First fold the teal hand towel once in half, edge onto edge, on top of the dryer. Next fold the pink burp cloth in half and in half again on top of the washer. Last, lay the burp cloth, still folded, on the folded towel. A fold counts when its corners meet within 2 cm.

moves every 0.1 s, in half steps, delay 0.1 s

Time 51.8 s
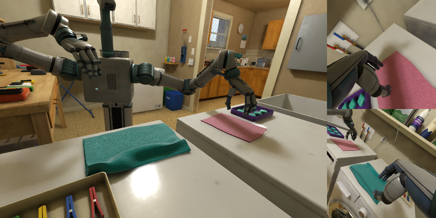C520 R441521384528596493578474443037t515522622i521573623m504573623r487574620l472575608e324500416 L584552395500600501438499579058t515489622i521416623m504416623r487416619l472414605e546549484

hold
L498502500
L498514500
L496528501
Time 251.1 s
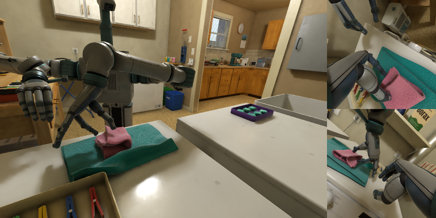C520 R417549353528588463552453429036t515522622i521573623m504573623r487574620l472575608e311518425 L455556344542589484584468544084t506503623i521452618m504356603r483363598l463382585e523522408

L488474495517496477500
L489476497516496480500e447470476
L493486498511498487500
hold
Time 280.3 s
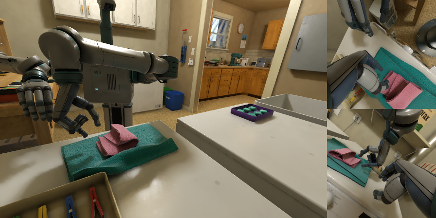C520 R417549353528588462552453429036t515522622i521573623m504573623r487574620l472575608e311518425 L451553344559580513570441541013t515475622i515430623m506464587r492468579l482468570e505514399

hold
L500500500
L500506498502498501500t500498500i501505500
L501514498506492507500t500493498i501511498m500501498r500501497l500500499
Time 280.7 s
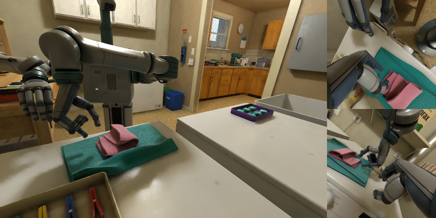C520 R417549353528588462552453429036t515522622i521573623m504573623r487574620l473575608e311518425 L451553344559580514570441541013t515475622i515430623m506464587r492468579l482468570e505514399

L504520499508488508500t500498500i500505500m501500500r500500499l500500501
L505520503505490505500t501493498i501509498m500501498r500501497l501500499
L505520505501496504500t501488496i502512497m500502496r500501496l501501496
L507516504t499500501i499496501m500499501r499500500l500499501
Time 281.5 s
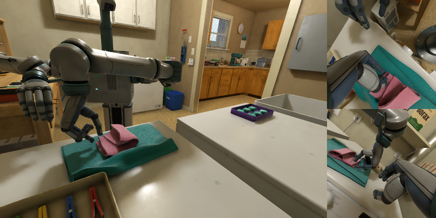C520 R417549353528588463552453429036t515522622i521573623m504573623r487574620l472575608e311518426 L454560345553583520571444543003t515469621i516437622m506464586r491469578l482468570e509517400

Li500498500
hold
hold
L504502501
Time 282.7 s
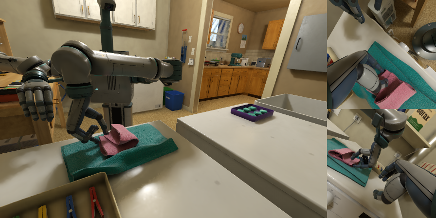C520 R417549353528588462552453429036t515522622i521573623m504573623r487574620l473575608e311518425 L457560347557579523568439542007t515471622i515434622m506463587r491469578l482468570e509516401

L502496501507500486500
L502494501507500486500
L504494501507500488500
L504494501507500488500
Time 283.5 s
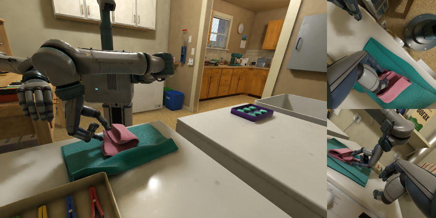C520 R417549353528588462552453429036t515522622i521573623m504573623r487574620l473575608e311518425 L459558348569565531556425535007t515471622i515434622m506463587r491469578l482468570e501512398

L500496502
L500494502500502502500
L503494503
L505494503500500502500
L505494503499500502500
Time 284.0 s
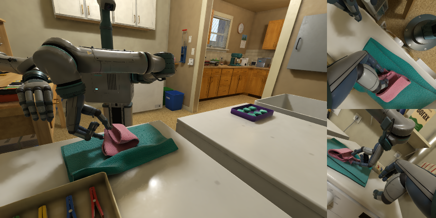C520 R417549353528588462552453429036t515522622i521573623m504573623r487574620l473575608e311518426 L459557348569566530557425534007t515471622i515434622m506463587r491469578l482468570e502511399

L503494503499500502500
L503496505e509506502
L503496505
hold
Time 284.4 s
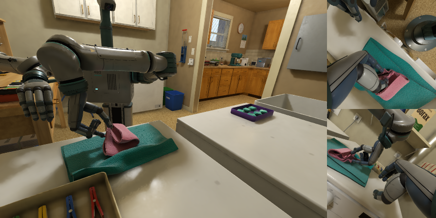C520 R417549353528588462552453429036t515522622i521573623m504573623r487574620l473575608e311518426 L459556349568567530558426535007t515471622i515434622m506463587r491469578l482468570e504511399

Lt500494499i500501500r500500499
Lt501487496i501508498m500502496r500501496l501501497
Lt502481493i502515496l502501496
Lt502486495i502513497m500502496r500501496
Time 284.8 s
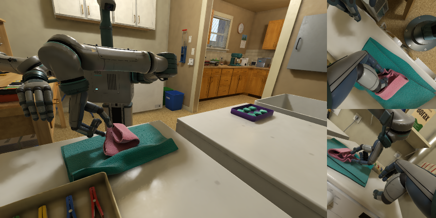C520 R417549353528588462552453429036t515522622i521573623m504573623r487574620l473575608e311518426 L460555350568567530558426535001t515466621i516436622m506464586r491469578l482468570e504511399

L500500500499500502500t501494498i501506499m500502496r500501496l502500496
Lm500502496r500501496l501501496
L500500500500500500500t500496499i500504499m500501496r500501496l501501496
Lt500497499i500503499m500501496r500501496l501501496
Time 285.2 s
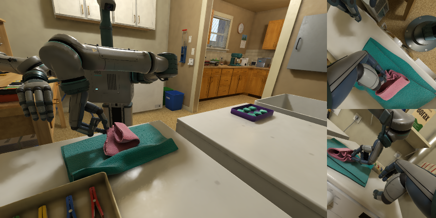C520 R417549353528588462552453429036t515522622i521573623m504573623r487574620l472575608e311518426 L460555349567568529558427535000t516458619i517443621m506466581r491470573l483469564e504511400

L500500500t500500501i500499500m501501496r500501496l501500497
Lt500501501i500498501m501501496r500501496
Lt499503501i499496501m500501496r500501496l500499499
Lt499504501i499496501r500500497l500499501
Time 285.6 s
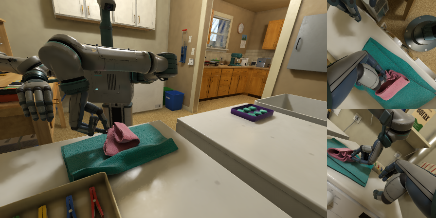C520 R417549353528588462552453429036t515522622i521573623m504573623r487574620l473575608e311518426 L460555349568568529558427535000t516458619i517442621m507467577r492471569l484470560e504511400

Lt499506502m500499504r500498503l500499506
Lt499511502i499494501m500497511r500499506l499498511
Lr500500506
Lm499497508r500500504
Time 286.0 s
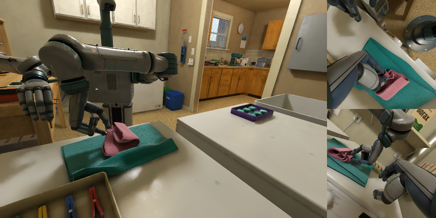C520 R417549353528588462552453429036t515522622i521573623m504573623r487574620l472575608e311518426 L460555350568568529558427535000t515465621i516438622m507466579r492470572l483469564e504511400

Li500499500r500499502l500499504
Lr500499501l500500502
L500502498t500504500i500496500r500499501
L495504497497498505500
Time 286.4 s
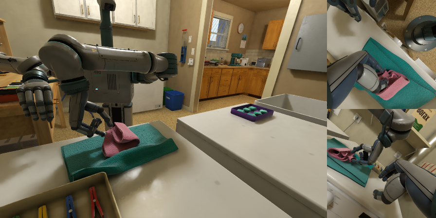C520 R417549353528588462552453429036t515522622i521573623m504573623r487574620l472575608e311518426 L460555350568568529558427535007t515471622i515434623m506464587r492470577l482468570e504511400

L493504496496498507500
L492504494496500507500
L492504494496500507500
L492504494494500508500
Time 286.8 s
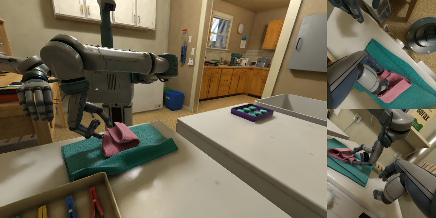C520 R417549353528588462552453429036t515522622i521573623m504573623r487574620l473575608e311518426 L458556348565571528561430537013t514474622i515430623m506463587r492469578l482468570e505513399

L492504494494500508500
L493504496494500508500
L490504494496500509500
L490504494496500509500
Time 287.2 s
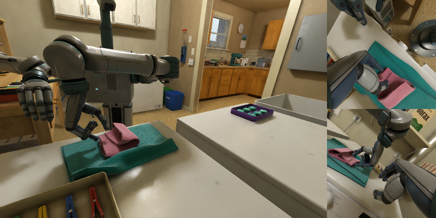C520 R417549353528588462552453429036t515522622i521573623m504573623r487574620l472575608e311518426 L457557347560576525564435541013t514474622i515430623m506463587r492469578l482468570e507514400

L490502492496500507500
L490498492495500505500
L486496493497500505500
L485494491
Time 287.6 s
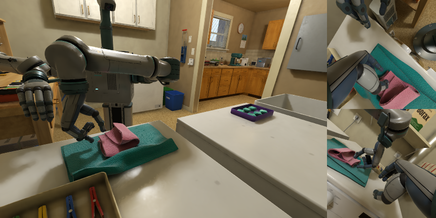C520 R417549353528588462552453429036t515522622i521573623m504573623r487574620l472575608e311518426 L454558345556580523568440543013t514474622i515430623m506463587r492469578l482468570e507516400

L490494492499500502500
L493496498
hold
hold
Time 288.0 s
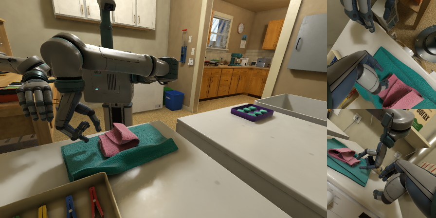C520 R417549353528588463552453429036t515522622i521573623m504573623r487574620l473575608e311518426 L452557344555581522569442543013t514474622i515430623m506463587r492469578l482468570e505515399

hold
L500498508503514495500e498506499
L498498517504528491500
L495500522504534491500
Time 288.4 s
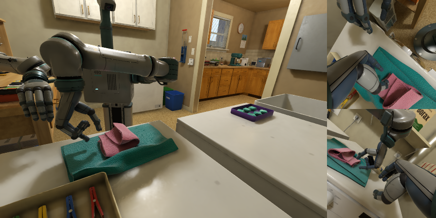C520 R417549353528588463552453429036t515522622i521573623m504573623r487574620l472575608e311518426 L452556345558579519571440538013t514474622i515430623m506463587r492469578l482468570e505516399

L497500521504534491500
L499500521503534489500
L499502521503534489500e500506498
L503504522504532491500
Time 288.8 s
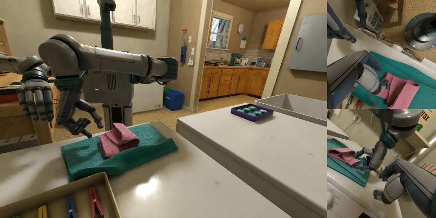C520 R417549353528588462552453429036t515522622i521573623m504573623r487574620l472575608e311518426 L452556349567574504573434518013t514474622i515430623m506463587r492469578l482468570e505515399

L507508521502528493500
L510508516500524494500
L510508514500520494500
L509508512501516496500
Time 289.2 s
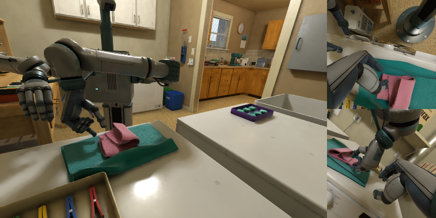C520 R417549353528588462552453429036t515522622i521573623m504573623r487574620l472575608e311518426 L453558352570571492571430503013t514474622i515430623m506463587r492469578l482468570e507517399

L509508510501514498500
L505506505
L502502501500502498500
hold
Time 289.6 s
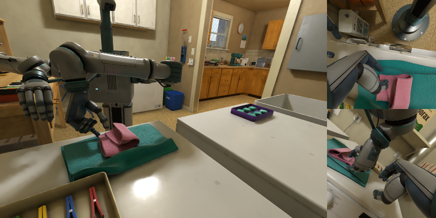C520 R417549353528588462552453429036t515522622i521573623m504573623r487574620l473575608e311518426 L455559354571569485570428496013t514474622i515430623m506463587r492469578l482468570e509518400

hold
L502504500
L506508499
L508508498502500501500
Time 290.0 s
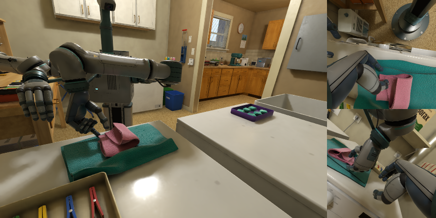C520 R417549353528588462552453429036t515522622i521573623m504573623r487574620l472575608e311518426 L455560354571569485569428496013t514474622i515430623m506463587r492469578l482468570e509518400

L508506498
L505502497
L505500497e502510500
L507500494
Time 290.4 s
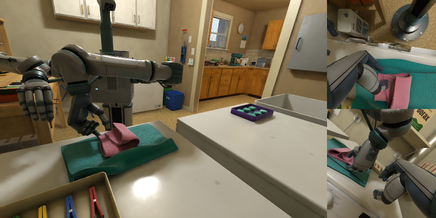C520 R417549353528588462552453429036t515522622i521573623m504573623r487574620l473575608e311518426 L456561354571569486570428495013t514474622i515430623m506463587r492469578l482468570e510519401

L507502494
L507500496
L505500497
L503498497
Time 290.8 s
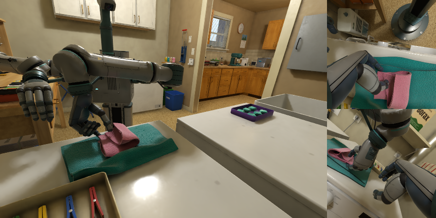C520 R417549353528588462552453429036t515522622i521573623m504573623r487574620l472575608e311518426 L458561353571569486570428496013t514474622i515430623m506463587r492469578l482468570e511520401

L501496498
L501494498
L501492498
L500492498
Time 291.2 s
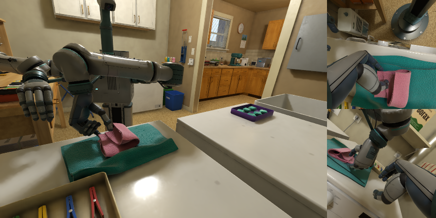C520 R417549353528588462552453429036t515522622i521573623m504573623r487574620l473575608e311518426 L458560352571569486570428496013t514474622i515430623m506463587r492469578l482468570e511520401

L500492498
L501492498
L503492497
L505494497
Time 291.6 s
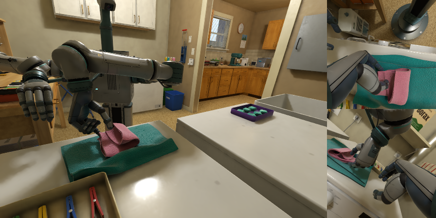C520 R417549353528588462552453429036t515522622i521573623m504573623r487574620l472575608e311518426 L459558352571569486570428495013t514474622i515430623m506463587r492469578l482468570e511519401

L505494497
hold
hold
hold
L498504500
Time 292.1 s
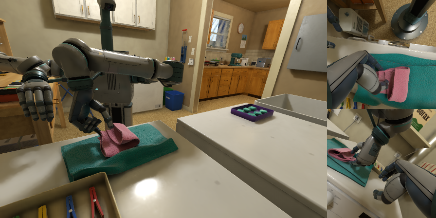C520 R417549353528588462552453429036t515522622i521573623m504573623r487574620l472575608e311518426 L459557351571569486570428495013t514474622i515430623m506463587r492469578l482468570e511518401

L499508502
L497512503498500499500
L497510503
L493508506
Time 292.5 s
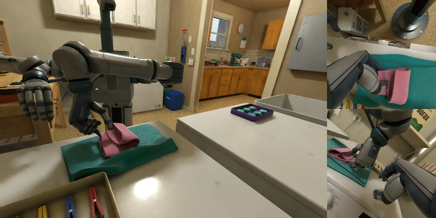C520 R417549353528588462552453429036t515522622i521573623m504573623r487574620l473575608e311518426 L459559352571569485569428496013t514474622i515430623m506463587r492469578l482468570e511519401

L491504506500498500500
L492502508
L490502509500498500500
L485498506500494502500
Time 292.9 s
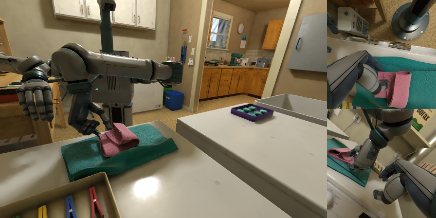C520 R417549353528588462552453429036t515522622i521573623m504573623r487574620l472575608e311518426 L457560353571569486569428497013t514474622i515430623m506463587r492469578l482468570e510519401

L482494500500492502500
L483486498499488504500e486492495
L485478498500482506500e489490497
L494468491500476506500e489482499
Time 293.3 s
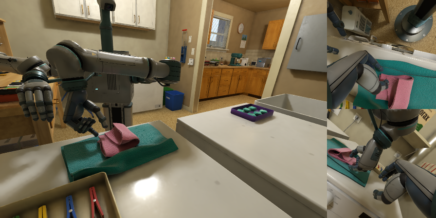C520 R417549353528588463552453429036t515522622i521573623m504573623r487574620l472575608e311518425 L453558353570570491571429503013t514474622i515430623m506463587r492469578l482468570e508517400

L502464483500470506500
L510470475499466504500
L515476469499466504500
L523486469499468502500
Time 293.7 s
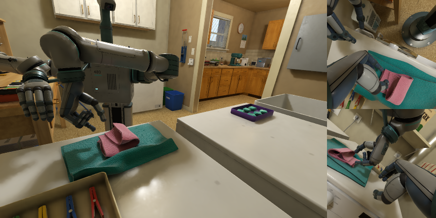C520 R417549353528588462552453429036t515522622i521573623m504573623r487574620l473575608e311518425 L454551350568573507571432519013t514474622i515430623m506463587r492469578l482468570e506512400

L531496474498472500500
L534500479498478500500e509504502
L532500482500484500500e509508502
L531500484500486500500
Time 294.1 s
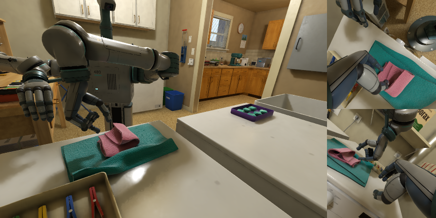C520 R417549353528588462552453429036t515522622i521573623m504573623r487574620l472575608e311518425 L461550345564574520567433533013t514474622i515430623m506463587r492469578l482468570e506511400

L526500487500490500500
L515500492500494498500
hold
hold
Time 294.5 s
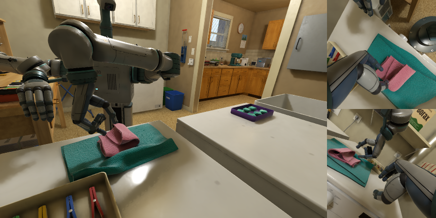C520 R417549353528588462552453429036t515522622i521573623m504573623r487574620l473575608e311518426 L465550343563574524564433537013t514474622i515430623m506463587r492469578l482468570e507511401

L509502502500498500500
L520506505500496500500
L524506506502496500500
L520506505502496500500
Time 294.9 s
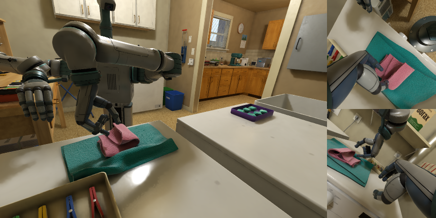C520 R417549353528588462552453429036t515522622i521573623m504573623r487574620l472575608e311518426 L468551344563574525563433538013t514474622i515430623m506463587r492469578l482468570e509511401

L516508504501498498500
L512510507
L512510507501500498500
L512508507503500497500
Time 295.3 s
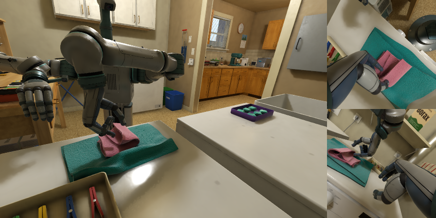C520 R417549353528588463552453429036t515522622i521573623m504573623r487574620l472575608e311518426 L471552345564572527562432538013t514474622i515430623m506463587r492469578l482468570e511511403

L512508507503500497500
L510508506501500498500
L510506506501500498500
L510504508e506508500
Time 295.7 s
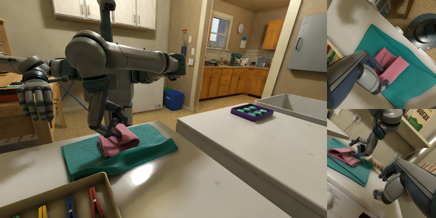C520 R417549353528588463552453429036t515522622i521573623m504573623r487574620l472575608e311518426 L473554347565571528561430537013t514474622i515430623m506463587r492469578l482468570e513512404

L510502506501500498500
L510502506
L510500506
L509500504
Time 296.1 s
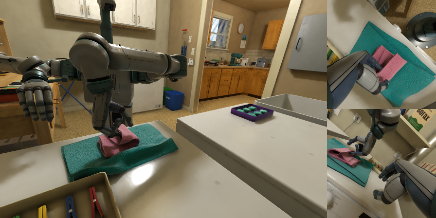C520 R417549353528588463552453429036t515522622i521573623m504573623r487574620l472575608e311518426 L476554348566570528560428536013t514474622i515430623m506463587r492469578l482468570e515513404

L507498504
L505496503
L505494503
L505494503
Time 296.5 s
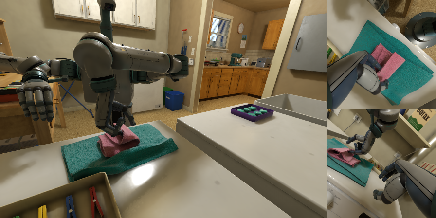C520 R417549353528588462552453429036t515522622i521573623m504573623r487574620l472575608e311518426 L477554349566570528560429536013t514474622i515430623m506463587r492469578l482468570e516512405

L502496501
L500498500
hold
hold
L500502498t501495500i500502500
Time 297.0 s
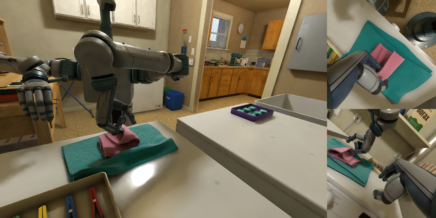C520 R417549353528588463552453429036t515522622i521573623m504573623r487574620l473575608e311518426 L477553349566570528560429536013t514474622i515430623m506463587r492469578l482468570e517512406

L498504499
L495506497i500502500
L495506497t500496500i500503500
L495504497t500496500
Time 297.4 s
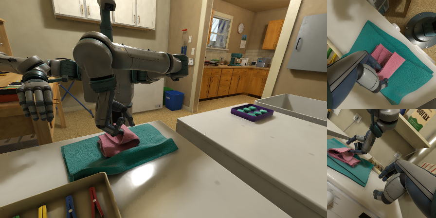C520 R417549353528588462552453429036t515522622i521573623m504573623r487574620l473575608e311518426 L477554349566570529560428536007t515470622i515432623m506463587r492469578l482468570e516512405

L496504499i500503500
L496506499t500496500i501504499
L495506497i501505499
L497504497t500497500i500502500
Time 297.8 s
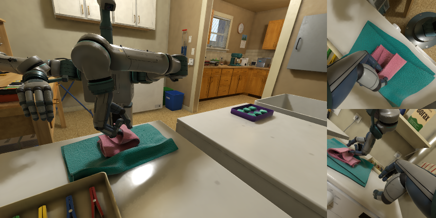C520 R417549353528588462552453429036t515522622i521573623m504573623r487574620l472575608e311518426 L476555349566570529560428536000t515465622i516437622m506463587r492469578l482468570e515513405

L498502499t499497500i499498500
L498502499t499497500
Lt500497500i500502500
Lt500496500i500504499
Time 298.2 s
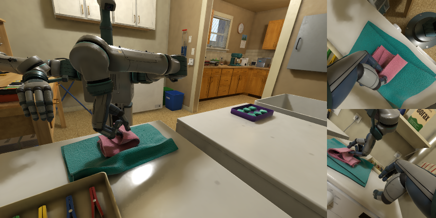C520 R417549353528588462552453429036t515522622i521573623m504573623r487574620l473575608e311518426 L475556348566570529560428536000t515462622i515436622m506463587r492469578l482468570e515513404

Lt500496500i501505499
Lt500496500
Lt500496500i500497501
Lt500495500i499496501
Lt500494499
Lt500493499i500503499
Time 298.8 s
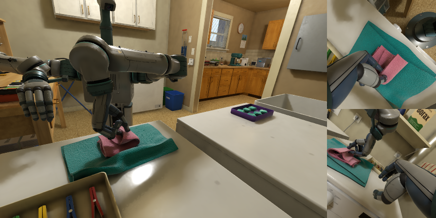C520 R417549353528588462552453429036t515522622i521573623m504573623r487574620l473575608e311518426 L475556348566570529560428536000t515459623i516437622m506462588r492469578l482468570e515513404

hold
hold
Li499496501
L498500499i499495501
L494498493
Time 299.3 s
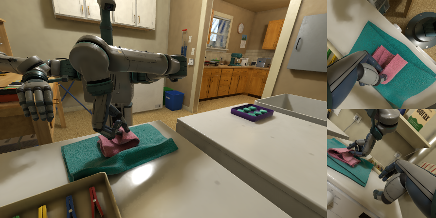C520 R417549353528588462552453429036t515522622i521573623m504573623r487574620l473575608e311518426 L475556348566570529560428536000t516458624i516438622m506462588r492469578l482468570e515513404

L489498490498500500500t499497499i500502500
L487498491497500503500i501504499
L487496489i501505499
L486496487499498502500
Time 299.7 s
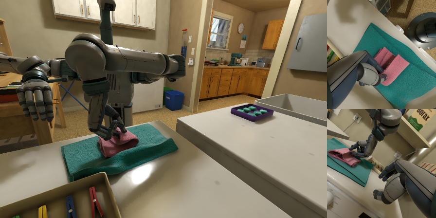C520 R417549353528588462552453429036t515522622i521573623m504573623r487574620l472575608e311518426 L473555346565571528560430538000t516458624i516439622m506462588r492469578l482468570e513513403

L486498487499500502500i499497501
L486500487497500505500
L486500485497500505500t499497498e490510492
L486500485497500505500i501503499e487510491
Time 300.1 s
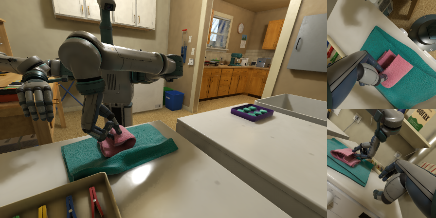C520 R417549353528588462552453429036t515522622i521573623m504573623r487574620l472575608e311518425 L470555343563573527562432539000t516458624i516436622m506462588r492469578l482468570e510513402

L486502485i501504499e485508491
L486502485497500503500t498499499i500502500
L486504485497500503500i499496501
L488504486497500505500
